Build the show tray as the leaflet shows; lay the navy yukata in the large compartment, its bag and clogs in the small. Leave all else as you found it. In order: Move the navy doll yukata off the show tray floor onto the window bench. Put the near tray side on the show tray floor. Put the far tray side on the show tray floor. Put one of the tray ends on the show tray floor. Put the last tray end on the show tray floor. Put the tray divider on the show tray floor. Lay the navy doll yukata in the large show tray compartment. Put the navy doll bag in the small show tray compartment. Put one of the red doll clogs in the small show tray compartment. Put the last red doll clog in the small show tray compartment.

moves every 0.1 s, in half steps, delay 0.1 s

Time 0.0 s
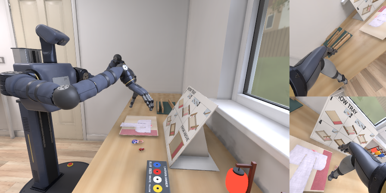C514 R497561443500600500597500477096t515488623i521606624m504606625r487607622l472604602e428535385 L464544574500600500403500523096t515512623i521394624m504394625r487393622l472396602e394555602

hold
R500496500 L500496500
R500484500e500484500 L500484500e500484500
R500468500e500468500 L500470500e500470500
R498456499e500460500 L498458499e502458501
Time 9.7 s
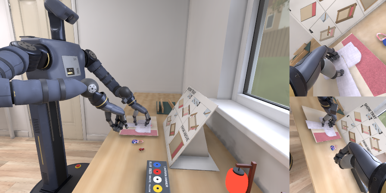C514 R468574401500600500581500559000t515546622i521552626m506549625r488551622l473586610e389520334 L497595462500600500400500505045t515483624i521423625m504423625r488423622l473421609e448560540

hold
hold
hold
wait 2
L500502500
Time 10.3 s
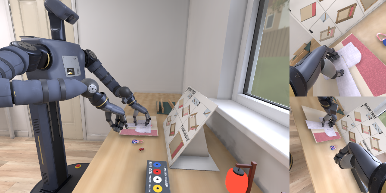C514 R469574401500600500581500559000t515546622i521552626m506549625r488551622l473586610e389520334 L497595462500600500400500505045t515483624i521423625m504424625r488423622l473421609e448560540

hold
L500504500
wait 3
Lm500498500
hold
hold
Lt500495500i500504500m500504500r500505500l500505500
hold
Li500505500m500504500r500505500
Lt500496500i500504500m500504500r500505500l500505500
Lt500496500i500504500m500504500r500505500
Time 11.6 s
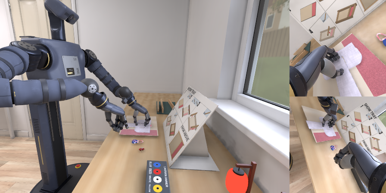C514 R468574401500600500581500559000t515546622i521552626m506549625r488551622l472587610e389520334 L497595462500600500400500505038t515480624i521427625m504427625r488428622l472425609e448560540

Lt501495500i500504500m500504500r500505500l500505500
Lt501495500i500504500m500504500r500505500l500505500
L500502500t501495500i500504500m500504500r500505500l500505500
Lt500495500i500504500m500504500r500505500l500505500
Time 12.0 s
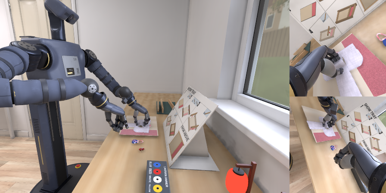C514 R468574401500600500581500559000t515546622i521552626m506549625r488551622l472587610e389520334 L497595462500600500400500505030t515477625i521432625m504432625r488434622l472431609e448560540

L500504500t500495500i500504500m500504500r500505500l500505500
Lt500494499i500505500m500504500r500505500l500505500
Lt500494499i500505500m500504500r500505500l500505500
Lt500495500i500505500m500504500r500505500l500506500
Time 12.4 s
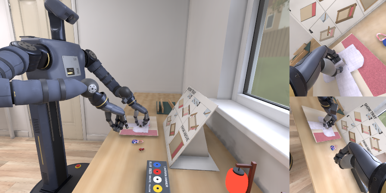C514 R468574401500600500581500559000t515546622i521552626m506549625r488551622l472587610e389520334 L497595462500600500400500505020t515472625i521437625m504437625r488440622l472438609e448561539

Lt500496500i500505500m500504500r500506500l500506500
Lt500496500i500505500m500504500r500506500l500506500
Lt500495500i500505500m500504500r500506500l501506500
Lt500495500i500506500m500504500r500506500l501506500
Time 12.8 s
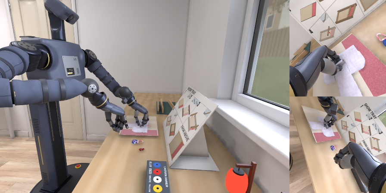C514 R468574401500600500581500559000t515546622i521552626m506549625r488551622l472587610e389520334 L497595462500600500400500505010t515467624i521442626m504442625r487447622l472445609e448561539

Lt500495500i500506500m500504501
Lt500494500i500507499m500504500
Lt501493499i500507498m500505500
Lt501496499i500504499m500505500
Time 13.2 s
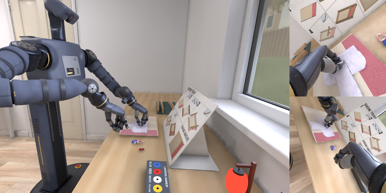C514 R468574401500600500581500559000t515546622i521552626m506549625r488551622l472587610e389520334 L497595462500600500400500505003t514464625i521447626m504446626r487452622l473451610e448561539

L500500500m500506500
Lt501492498i499506498m500501499
L499498502t502477492i498513495m500504497
L497494503t504464484i498519491m501507494
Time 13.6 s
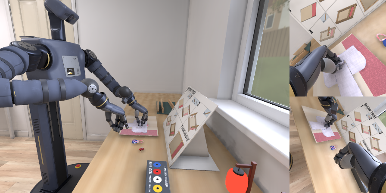C514 R469574401500600500581500559000t515546622i521552626m506549625r488551622l472587610e389520334 L497595462500600500400500505001t515465626i521448626m504450626r487453622l473451609e448560539

L499486504t505459479i498523489m501510494
L501482504i498524489
L502478507
L500478511
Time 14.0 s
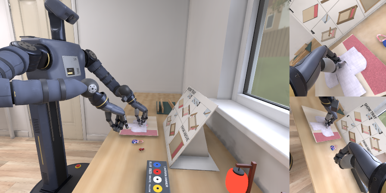C514 R469574401500600500581500559000t515546622i521552626m506549625r488551622l472587610e389520334 L496592462500600500400500505000t514461625i521446627m504448625r487453622l473451609e448560540

L499480515
L500486517
L501490515
L500492513
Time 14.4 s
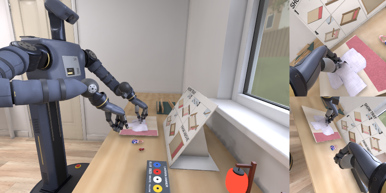C514 R469574401500600500581500559000t515546622i521552626m506549625r488551622l472587610e389520334 L497588465500600500400500505000t514461625i522447626m503448625r487453622l473451609e449559542

L500494511
hold
hold
hold
